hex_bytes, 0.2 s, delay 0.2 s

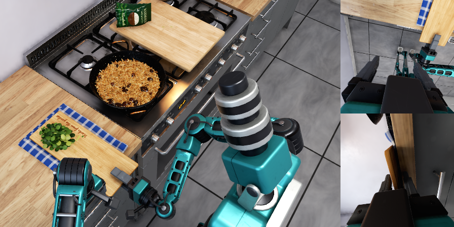R -125 1116 545, -82 1 58, 0 100 -1, 34. L -167 908 345, 0 100 0, 57 0 82, 94. Camera 2038, 4 81 59, 100 -5 0

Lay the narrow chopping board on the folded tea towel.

807801791800800800A43800800800800800800000
